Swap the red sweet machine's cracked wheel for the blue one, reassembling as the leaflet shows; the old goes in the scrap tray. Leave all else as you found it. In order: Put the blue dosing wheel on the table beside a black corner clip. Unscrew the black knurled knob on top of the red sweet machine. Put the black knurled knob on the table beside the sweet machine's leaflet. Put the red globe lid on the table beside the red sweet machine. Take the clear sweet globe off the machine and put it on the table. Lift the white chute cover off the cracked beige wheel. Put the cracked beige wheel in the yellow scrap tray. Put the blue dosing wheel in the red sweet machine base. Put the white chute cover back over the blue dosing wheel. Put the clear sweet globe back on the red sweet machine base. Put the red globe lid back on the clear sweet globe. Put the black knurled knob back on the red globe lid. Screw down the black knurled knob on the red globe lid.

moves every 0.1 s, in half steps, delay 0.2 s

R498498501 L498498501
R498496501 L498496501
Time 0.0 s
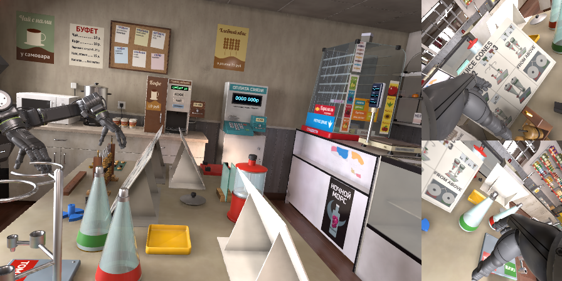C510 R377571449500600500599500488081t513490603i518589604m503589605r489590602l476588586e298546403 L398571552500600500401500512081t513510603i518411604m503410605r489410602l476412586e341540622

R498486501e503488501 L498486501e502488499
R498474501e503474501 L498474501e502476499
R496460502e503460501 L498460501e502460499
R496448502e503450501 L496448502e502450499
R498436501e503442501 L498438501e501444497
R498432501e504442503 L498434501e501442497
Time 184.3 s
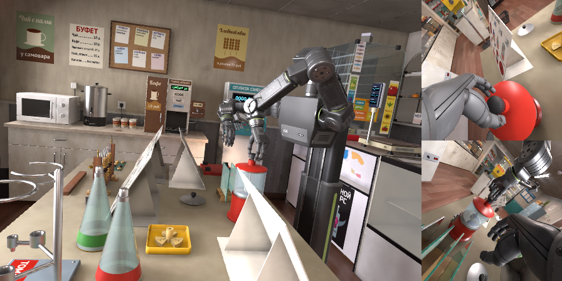C510 R529561583500598478513479403030t513518604i518561606m504560605r490561602l477562592e533522688 L550561530491598519459479589047t513491604i521431606m505431605r492467555l482467550e594469511

Lt500488500i500512500m500512500
Lt500495500i500512500m500512500
Lt500500499m500509500
Lt500494499i499500499m500500499
Lt501485497i499501498m500501498r500499498l500499498
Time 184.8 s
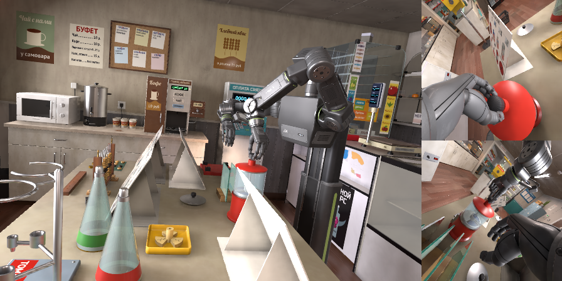C510 R529561583500598478513479403030t513518604i518561606m504560605r490561602l477562592e533522688 L550561530491598518459480589029t513485605i520444606m505444606r492467555l482467550e595468511

L503500501t502478495i499503498m500503497r500500497l501500498
Lt501480496i499505499m500505498l501499498
Lt501481495i499508498m499508497r500500498l501500498
Lt501482496r500500498
Lr499500498l500500498
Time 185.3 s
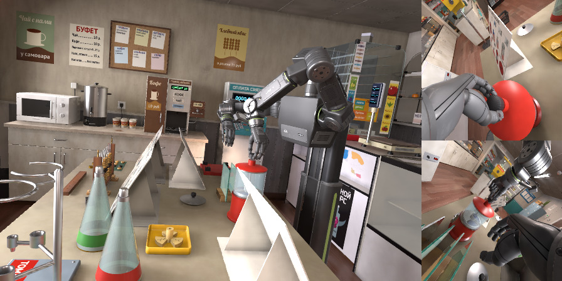C510 R529561583500598478513478403030t513518604i518561606m504560605r490561602l477562592e533522688 L549561531491598518459479589027t513482604i520443605m505442605r492467552l483467547e594469511

Lm500507498r499500498l500500498
L505498497500502500500
L505498497500510500500t501481495r500499498l500500498
L503500496500526500500
L503500496500554500500
L500498496500588500500e523494483
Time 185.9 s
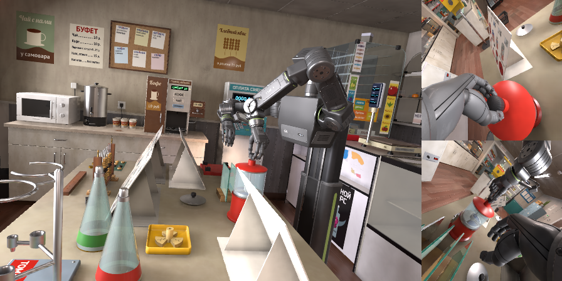C510 R529561583500598478513478403030t513518604i518561606m504560605r490561602l477562592e533522688 L549561530492598519464480591027t514483605i520444605m505443605r492466549l482467544e595468510

L499500498500614500500t500481495r500499499l500499499
L499500498500628500500e543520442
L498500501500630500500e552550414
L498500501500632500500e559574399
L499500503500632500500t498482495r500499499l500499500e562596398
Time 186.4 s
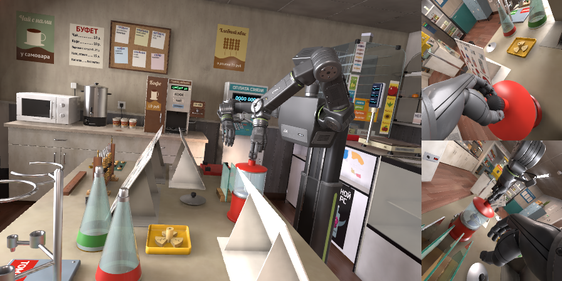C510 R529561583500598478513478403030t513518604i518561606m504560605r490561602l477562592e533522688 L549561531507598519532479592027t514483604i520443605m505443605r492465548l482466543e602471501

L501500502501630502500e567594411
L501500502501630502500
L504500503501630502500
L504500503501632502500
L504500503501630502500
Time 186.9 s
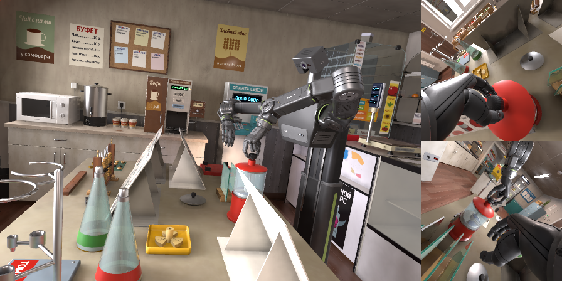C510 R529561583500598478513479403030t513518604i518561606m504560605r490561602l477562592e533522688 L549561531521598505595479524027t513482604i520443605m505443605r492464547l482465543e615487485

L505500502503630501500
L505500502502630499500e494532492
L505500502502632499500
L507500501503632501500
L507500501503632501500e459534506
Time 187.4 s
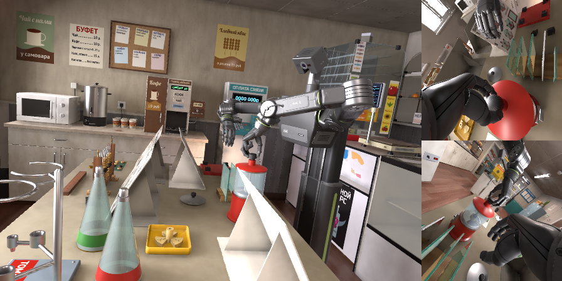C510 R529561583500598478513479403030t513518604i518561606m504560605r490561602l477562592e533522688 L549561531516598485572478435027t513482604i520442605m505442605r492464547l482465543e617494481

L509500500502632499500e450518515
L509500500500624500500t499484496i499509498m500509497e446510521
L507500501500612500500e447500525
L506500499500584500500e458488524
L504500500499548498500
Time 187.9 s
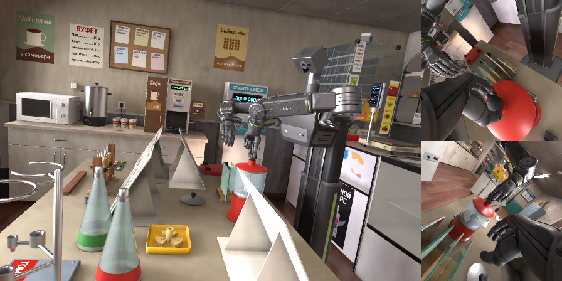C510 R529561583500598478513479403030t513518604i518561606m504560605r490561602l477562592e533522688 L550561531496598479487479403027t511482604i520443605m505442605r492464547l482465543e608498484

hold
Lt501482496
L503498501500500500500
hold
hold
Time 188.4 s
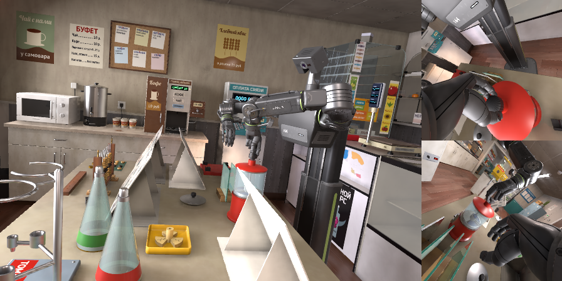C510 R529561583500598478513479403030t513518604i518561606m504560605r490561602l477562592e533522688 L550561531492598481459479411027t511482604i520444605m505443605r492464547l482465543e605497486

Lt501491498i499504499m500504499
L503500501498496501500t500501500i500501500m500501500
L502500499498484501500i500499500m500499500
L502498499500464500500t500501500i500498500m500498500
L500500500500430500500t500501500i500497500m500497500e526490490
L498500501500400500500t500502500i500497500m500497500
L496500500501380502500t501505500i500492500m500493500r500500502l500501503
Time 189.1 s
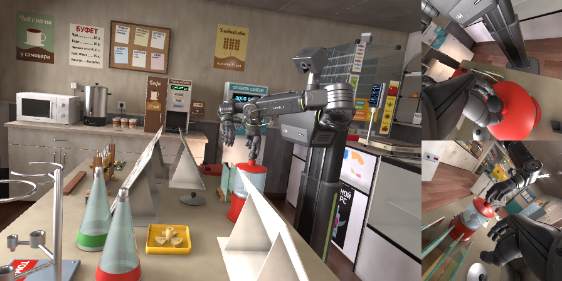C510 R529561583500598478513479403030t513518604i518561606m504560605r490561602l477562592e534522688 L550561531494598480472479406031t511485604i520442605m505440605r492464547l482465543e607496485

L496498500501372502500t501504500i500491500m500493500r500501503
L497498499501370502500t501502500i500494500r500502506l501502505e543480489
L497498499501370502500t501500500i500498500m501499500r500501504l500500503e532482494
L499498498501370502500r500500503l500500502e523496493
L499496498501370502500r500500502l500500501
